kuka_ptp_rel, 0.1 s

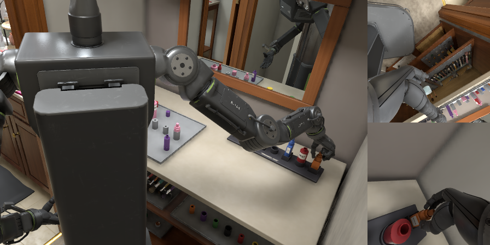R joints -27 45 59 58 15 -64 58, 76 -807 905, -1 1 -100, -38 -92 0, 25, tips 12 20 104, 20 57 105, 5 58 105, -8 34 48, -18 35 43. L joints -54 7 2 97 107 -50 55, 146 114 815, 64 -73 22, -5 25 97, 81, tips 13 10 103, 18 -89 104, 3 -90 105, -11 -90 102, -24 -88 86. Torso joints 847. Base. Camera -620 -2 1621, 78 -28 -56, -28 -96 8

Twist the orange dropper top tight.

R: PTP_REL {A1 -2.45, A2 0.10, A3 0.94, A4 -1.28, A5 9.63, A6 4.33, A7 -13.41}
R: GRIP(30.1)
R: SET_little({little_x 0.0, little_y -0.4, little_z 2.7})
